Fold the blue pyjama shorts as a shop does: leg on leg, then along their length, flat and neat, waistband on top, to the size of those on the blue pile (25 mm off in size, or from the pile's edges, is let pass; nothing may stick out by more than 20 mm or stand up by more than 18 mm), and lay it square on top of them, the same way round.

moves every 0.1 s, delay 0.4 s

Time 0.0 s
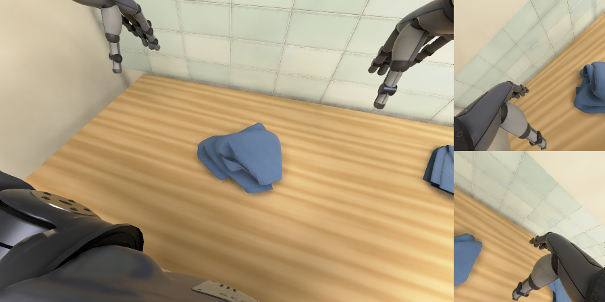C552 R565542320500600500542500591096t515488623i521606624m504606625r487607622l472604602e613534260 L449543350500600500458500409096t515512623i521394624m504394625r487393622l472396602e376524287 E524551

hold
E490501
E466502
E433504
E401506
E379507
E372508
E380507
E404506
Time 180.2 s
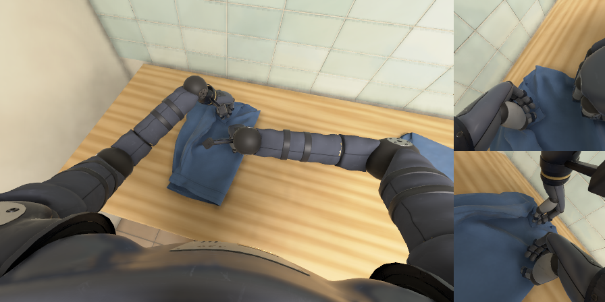C561 R504644336500600500491500600020t515529625i521564625m504564625r487565621l473567610e585585291 L496642371500600501426500433004t515463624i521443625m504444625r488443622l472441610e424605298 E509560

R500502500 L500502500
L500502500
hold
Rm500501501
R500502500
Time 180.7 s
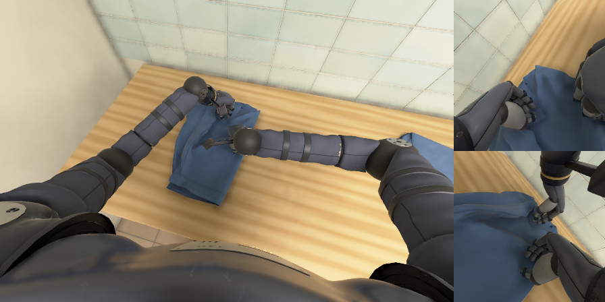C561 R504645336500600500491500600020t515529625i521564625m504564625r487565621l473567610e585585291 L496643371500600501426500433004t515463624i521443625m504444625r488443622l472441610e424605298 E509560

Lt500500501
Rt500501500r501500501
hold
L499501501500499500500t500501500m500499500
L498502504499498500500
R500502500r499500499 L497502507499496500500
L497501509500495500500
L496501510500494500500t500501500m500500501
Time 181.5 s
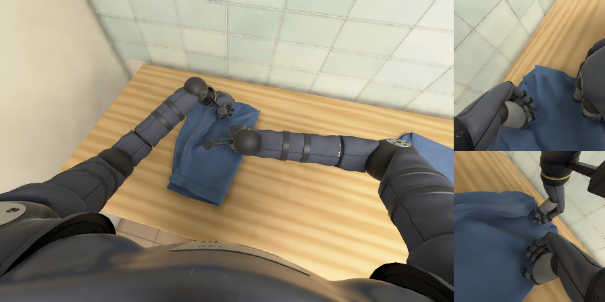C561 R504645336500600500491500600020t515529625i521564625m504564625r488565622l473567610e585586291 L496643371500600501426500432003t515462625i521443625m504444625r488443622l472441610e424605298 E509560

L496501511500494500500
Rt500500499 L496501512500494500500
L496502511500494500500i499500500
L496502511500494500500
R500502500m500501500 L496502511500494500500
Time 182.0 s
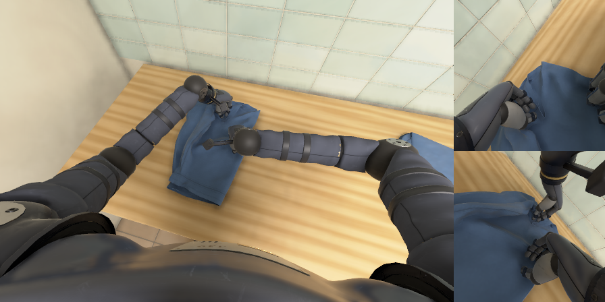C561 R504646336500600500491500600020t515530625i521564625m504564625r487565621l473567610e585586291 L494644375500600500432500427005t515463625i521444625m504443625r488443622l472441610e426605298 E509560

Rt500499500 L496502509500495500500
R500503500t500502500i500498500m500499500r500494500l500494500 L497502507500497500500
Rt501507499i500496499m500497499 L498502504500498500500t499499499m500499500
Rt501512497i500494498m500496499
Rl500498500 Li501499501
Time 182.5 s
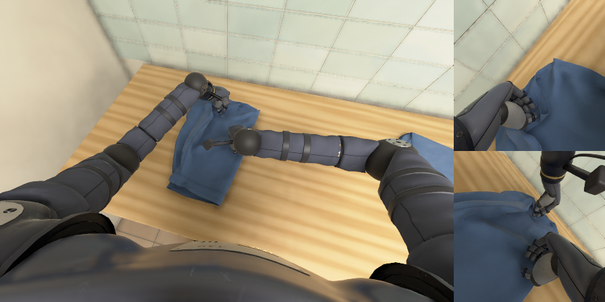C561 R504646336500600500491500600020t515529624i521564625m504564625r487565621l473567610e585586291 L492644381500600500441500419004t515464625i520444625m504444626r488443622l472441610e428604300 E509560

Rt500505499i500497500r500499500l500498500
Rt500498501i500500501m500500501
R500502500r500499500
R500503500m500499500r500498500l500498500 Lt499500501
Rm500499500
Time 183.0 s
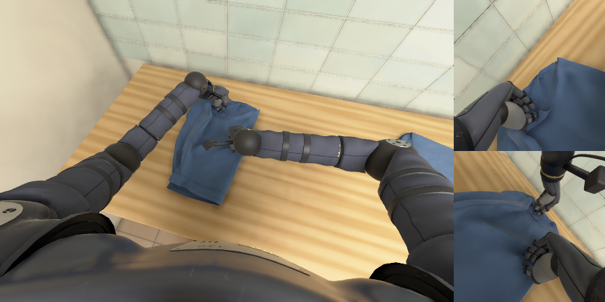C561 R504646336500600500491500600007t516538622i521559624m504561624r487559621l472561610e585586291 L492644383500600500443500418003t515463624i521444625m504444625r488443621l472441610e429604301 E509560

R500503500t499498501r500498500 Li500498500
Rt499497501 L500502501
L499502503500498501500
Rt500497501 L497502506500496501500t499501500
Ri500502501 L495502509500494500500i500498500
Rl500499500 L494502511500493500500
R500504500r500499500 L494502513500492500500
L494502513500492500500
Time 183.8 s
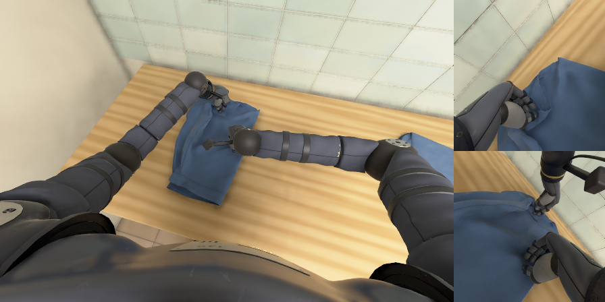C561 R504646337500600501491499600009t515536623i521559624m504560625r487556621l472558610e585586291 L491644383500600500445500417003t515462625i521444625m504444625r488443621l472441610e429603301 E509560

L494502512500492500500
L494502512500492500500
L494502513501492501500i500500501
L494501513501492501500
L494501513500492500500
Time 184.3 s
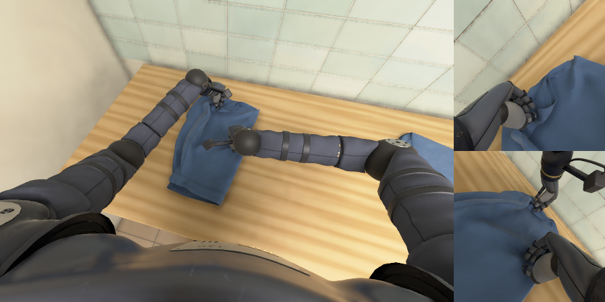C561 R504646337500600501491499600010t516535623i521559625m504560625r487555621l472557610e585586291 L489645389500600499456500410005t515463625i521443625m504443625r488443621l472441610e432602303 E509560

L494502512500492500500t500500499
L496502510500493500500
L497501507500495500500
hold
hold
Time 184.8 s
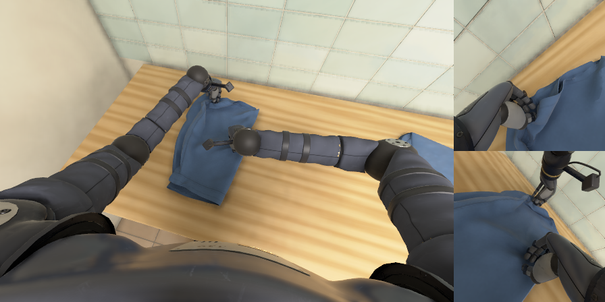C561 R504646337500600501491499600010t515535623i521559625m504560625r487555621l472557610e585586291 L485645396500600500471500404004t515463625i521444626m504444625r488443621l472441610e435600305 E509560

hold
L499502502500499500500t500500501i499499500
L497502503500498500500
L494502505500496500500t500499501
L491502507500494500500i500499500
L490502508500494500500t499499500
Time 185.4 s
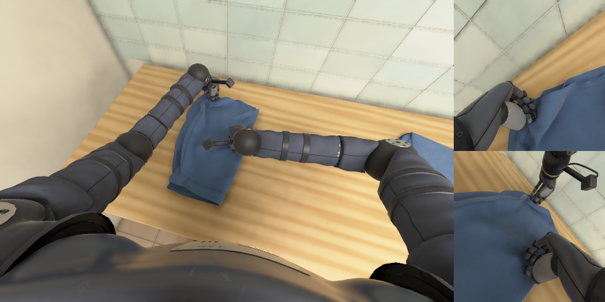C561 R504646337500600501491499600010t515535623i521558625m504560625r487555621l472557610e585586291 L484645399500600500478500402004t515463624i521444626m504444625r488443621l472441610e437599306 E509560

L490502508500494500500i501499500
L490502508500493500500t498499499
L491502508500493500500
L491502509500493501500m500501500
L491501508501493500500
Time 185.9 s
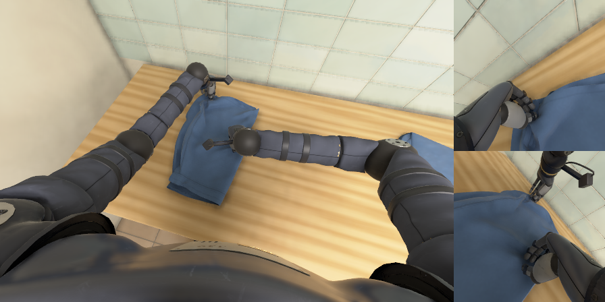C561 R504646337500600501491499600010t515535623i521559625m504560625r487555621l472557610e585586292 L481645401500600500486500401004t516463625i520444625m504443625r488443621l472441610e438598307 E509560

L492501507501494500500
R500503499 L493501506500496500500
L496501504500498500500t499501500m500499500
hold
R500504500
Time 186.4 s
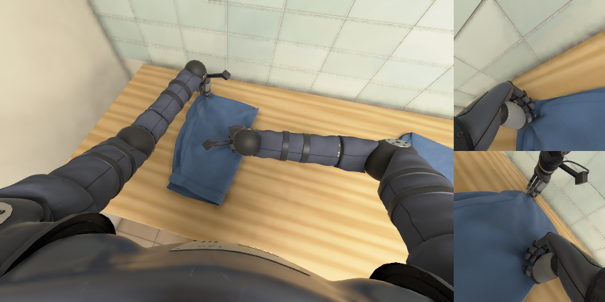C561 R504646337500600501491499600010t516535623i521559625m504560625r487555621l472557610e585586291 L476645405500600500499500400003t515462624i521444625m504444625r488443621l472441610e439596309 E509560

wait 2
L498501502
L496501503
L494501504m500498501
L492501506500499500500i500499501
L490501507
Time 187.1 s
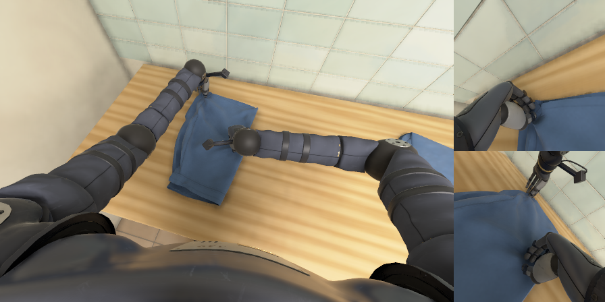C561 R504646337500600501491499600010t515535623i521559625m504560625r487555621l472557610e585586291 L474645407500600500503500400004t515463624i521444625m504444625r488443621l472441610e440595309 E509560

L490502507
L490502507t499500500
L490502507
L492501506t499499500m499499500
L494501505i500500499m500501499
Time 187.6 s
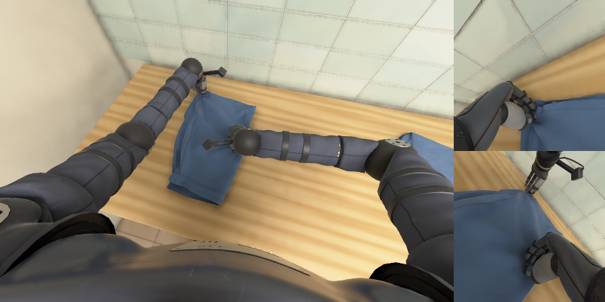C561 R504646337500600501491499600010t515535623i521559625m504560625r487555621l472557610e585586291 L471645409500600500504500400005t515463624i521443626m504444625r488443621l472441610e439594311 E509560

L497501503500500500500
Rt500498501
hold
R501503499 Lt501500500
Ri500501501r500499500l500499500
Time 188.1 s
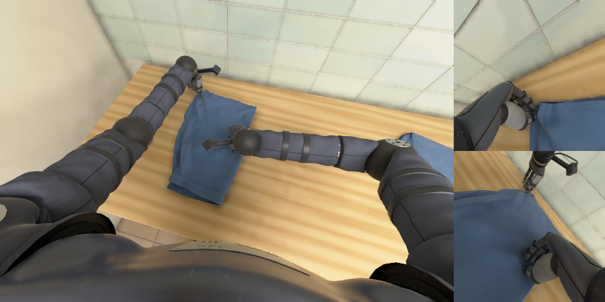C561 R504646337500600501491499600010t515534623i521559625m504560625r487555621l472557610e585586291 L466646412500600500504500400005t514463624i521443626m504442626r488443621l472441610e439591312 E509560

Lt500502500i500499500m500499500r500498500l501499500
L500495500t500510500i500490500m500490500r500491500l501491500
Rt500499500m500499500 L500488499500502500500t500510500r500491500l500490500
R500504499 L500482497500503500500r500492500l500493500
L500479494499504500500l500497499
L502482490499504500500
L504488486
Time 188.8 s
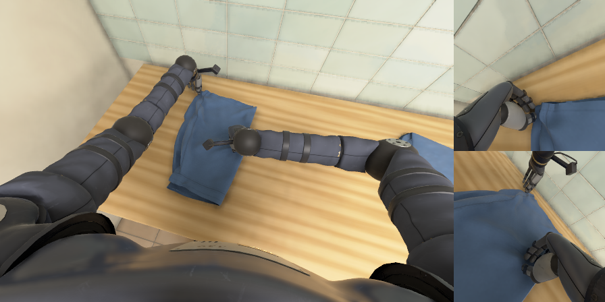C561 R504646336500600500491500600009t515535624i521558625m504560625r487554621l472556610e585586291 L466645412500600500504500400009t515465624i521441625m504441625r488441621l473439610e439591312 E509560

Rm500500501 L506494481500501500500l500499500
L507495476500501500500
L508496471
Ri500501500r500499500l500499500 L510497469499501500500
L511498469
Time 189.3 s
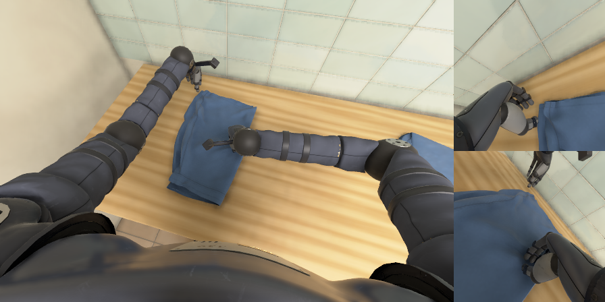C561 R504646336500600501491499600009t515535624i521558625m504559625r487554621l472556610e585586291 L467636407500600500498500400024t515473624i521433625m504433625r488433621l473431609e433594310 E509560

L511499469500501500500
L510500469
L509502469499501500500
L509505470
L508509470e492510484
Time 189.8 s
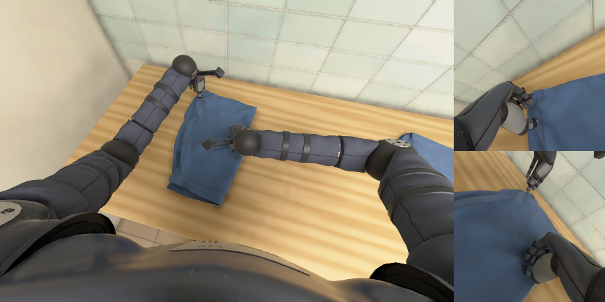C561 R504646337500600501491499600009t515535624i521558625m504559625r487554621l472556610e585586291 L472633392500600500497500400025t515473624i521433625m504433625r488433621l473431609e428603301 E509560

L507513476
L504516486
L502518494
L501517499
L501512501
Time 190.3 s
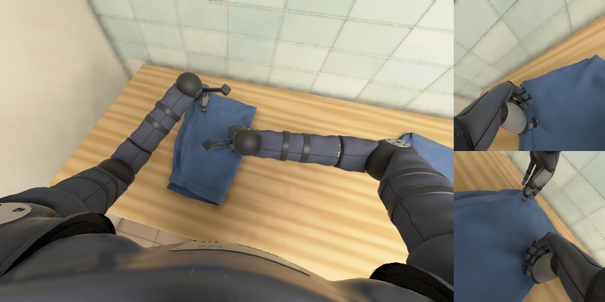C561 R504646336500600501491499600009t515535624i521558625m504559625r487554621l472555610e585586291 L476635374500600500496500400025t515473624i521433625m504433625r488433621l473431609e424610292 E509560

L500505500
L500501500
hold
hold
hold
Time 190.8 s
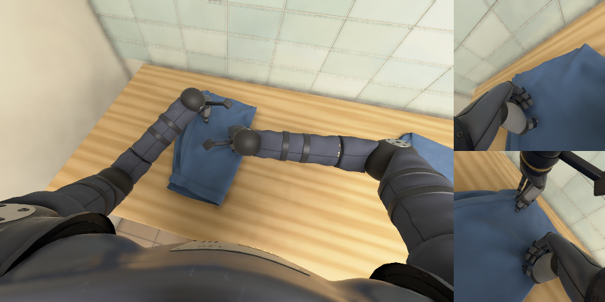C561 R504646336500600501491499600009t515535624i521558625m504559625r487554621l472555610e585586291 L478643370500600500495500400025t515473624i521433625m504433625r488433621l473431609e423613287 E509560

L499500501
L496501501
L493502502
L490502503
L487502504
L485502504
L485501504
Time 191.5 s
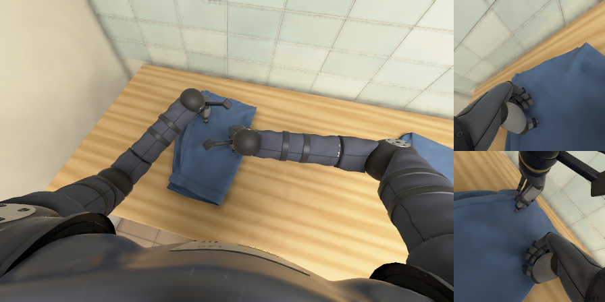C561 R504646336500600501491499600009t515535624i521558625m504559625r487554621l472555610e585586291 L477644370500600500495500400025t515473624i521433625m504433625r488433621l473431609e423613287 E509560

L485501504
L485502505
L485503505500500500500r499498501
L484502504m500499501
L484502504
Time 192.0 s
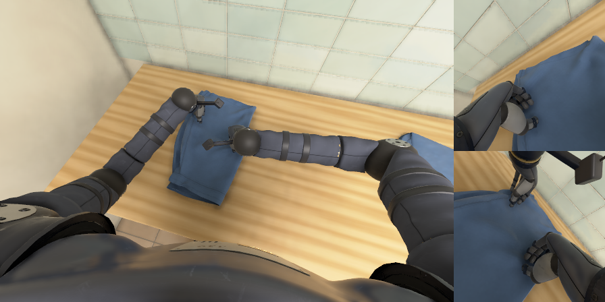C561 R504646337500600501491499600009t515535624i521559625m504559625r487554621l472555610e585586291 L471645372500600500495500400025t515473624i521433625m504433625r488434621l473431609e419612286 E509560

L485502504
L486501504
L485501505r500501500
L485501505i500499501
L486501504
